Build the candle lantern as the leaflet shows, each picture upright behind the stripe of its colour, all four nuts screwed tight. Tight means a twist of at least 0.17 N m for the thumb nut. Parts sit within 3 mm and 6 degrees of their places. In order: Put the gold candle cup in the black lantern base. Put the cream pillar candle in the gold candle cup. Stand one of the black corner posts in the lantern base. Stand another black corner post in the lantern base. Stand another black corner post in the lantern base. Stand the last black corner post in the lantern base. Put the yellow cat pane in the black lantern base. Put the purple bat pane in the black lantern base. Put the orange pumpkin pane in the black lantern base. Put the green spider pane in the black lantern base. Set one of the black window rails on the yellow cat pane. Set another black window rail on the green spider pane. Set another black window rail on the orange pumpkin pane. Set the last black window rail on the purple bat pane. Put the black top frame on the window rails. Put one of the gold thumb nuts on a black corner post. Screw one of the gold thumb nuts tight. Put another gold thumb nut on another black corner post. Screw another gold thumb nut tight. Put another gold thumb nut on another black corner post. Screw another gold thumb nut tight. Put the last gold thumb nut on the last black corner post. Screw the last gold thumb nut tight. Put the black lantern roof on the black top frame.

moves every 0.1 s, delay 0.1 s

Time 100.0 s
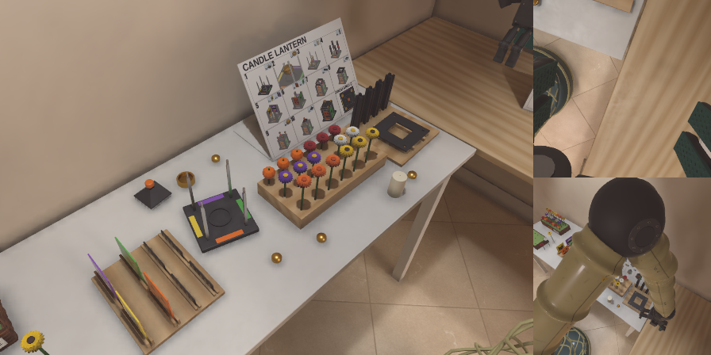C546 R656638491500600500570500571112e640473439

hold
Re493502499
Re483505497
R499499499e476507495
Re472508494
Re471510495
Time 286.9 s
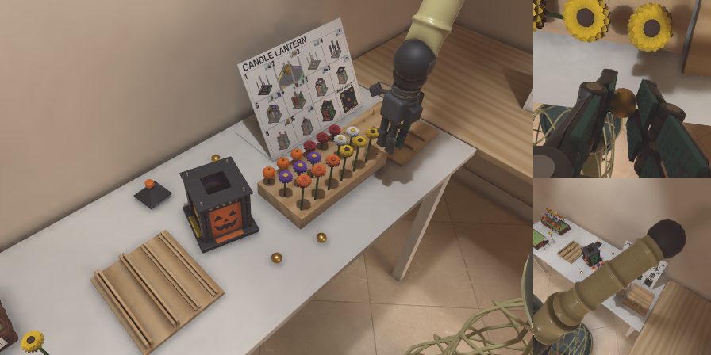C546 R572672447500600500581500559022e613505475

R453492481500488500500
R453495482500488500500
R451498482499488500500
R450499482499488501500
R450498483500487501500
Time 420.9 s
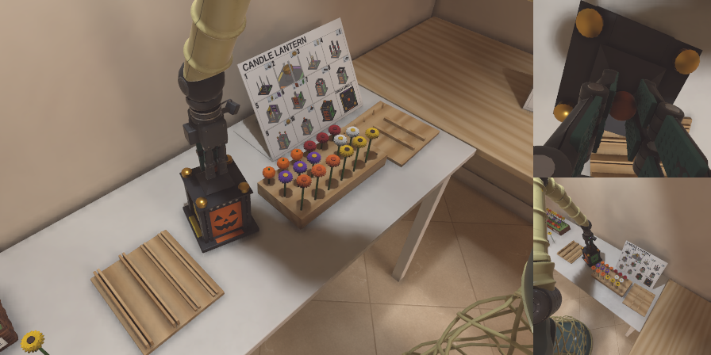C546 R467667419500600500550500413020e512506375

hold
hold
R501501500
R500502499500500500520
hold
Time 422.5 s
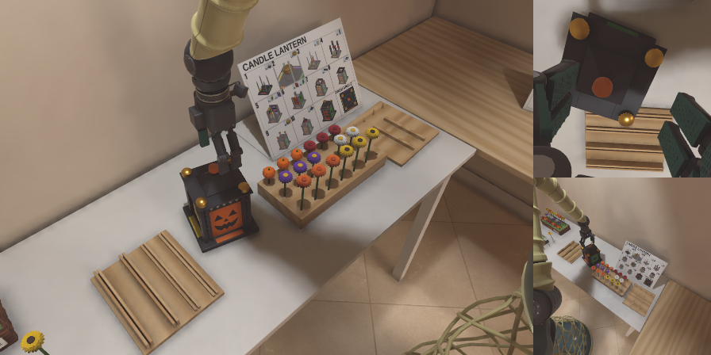C546 R475649413500600500550500413090e522488367

R518481488
R510491493
hold
hold
R500500500
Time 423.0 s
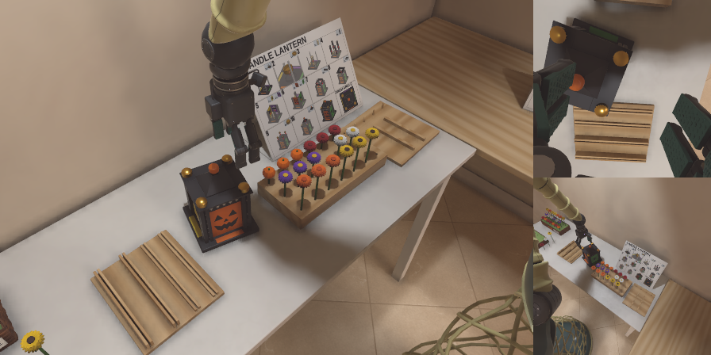C546 R482643409500600500550500413090e527483364

hold
hold
hold
hold
hold
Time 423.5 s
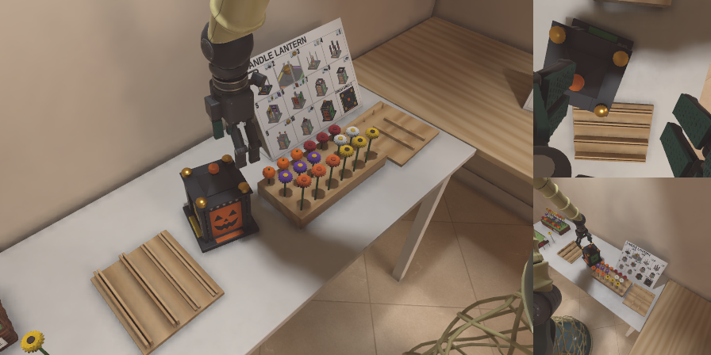C546 R482643409501600500550500413090e527483364

hold
hold
hold
hold
hold
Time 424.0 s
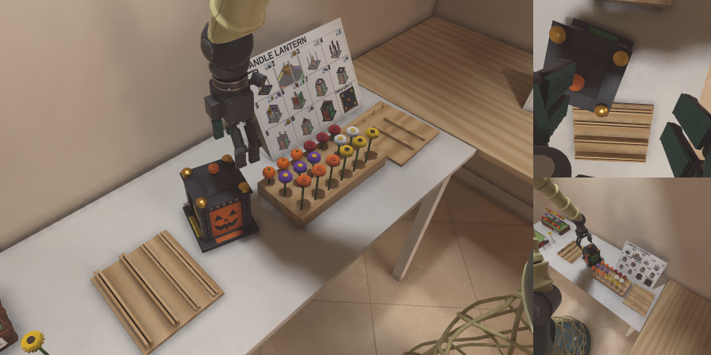C546 R482643409501600500550500413090e527483364

hold
hold
hold
hold
hold
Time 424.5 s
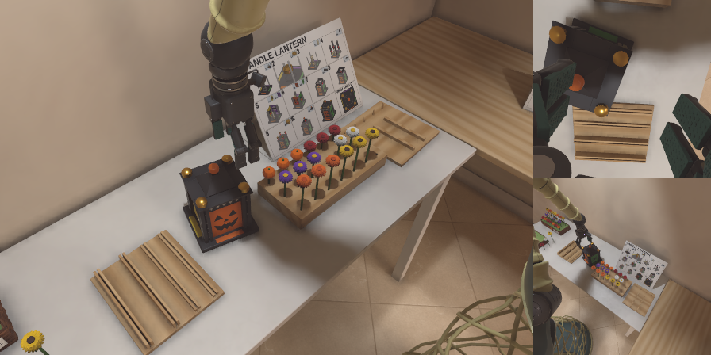C546 R482643409501600500550500413090e527483364

done
